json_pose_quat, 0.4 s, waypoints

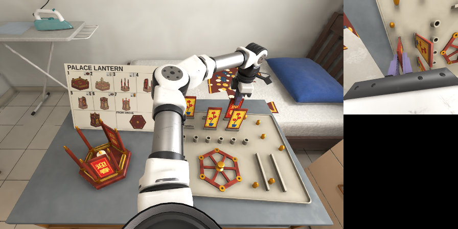R 808 -289 132, 0 0 -100, -100 6 0, 10. Base. Head 0 47. Camera 250 0 646, 68 0 -73, 0 -100 0
{"arm": {"position": [0.808, -0.289, 0.132], "rotation": [0.001, -0.684, 0.729, -0.001], "gripper": 0.010}, "base": [0.000, 0.000, 0.000], "head": [0.001, 0.822]}

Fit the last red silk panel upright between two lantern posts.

{"arm": {"position": [0.808, -0.289, 0.138], "gripper": 0.000}}
